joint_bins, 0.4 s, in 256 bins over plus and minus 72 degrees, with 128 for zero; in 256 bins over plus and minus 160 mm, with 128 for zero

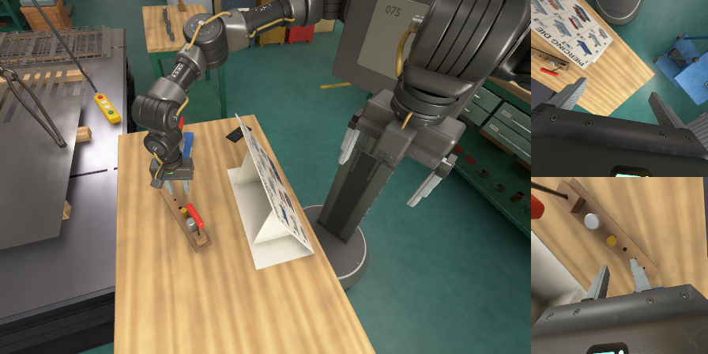R joints 77 26 -102 51 -69 2 -111, 622 -341 971, 0 0 -100, 73 -69 0, 38. L joints 122 17 -102 97 -84 30 168, 510 132 1336, 0 0 -100, 0 100 0, 110. Torso joints 941. Base. Camera 844 169 1635, -52 -40 -76, -67 74 6

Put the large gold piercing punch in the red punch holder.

123 114 123 105 134 135 122 87 128 128 128 128 128 128 128 255 128 128 128 128
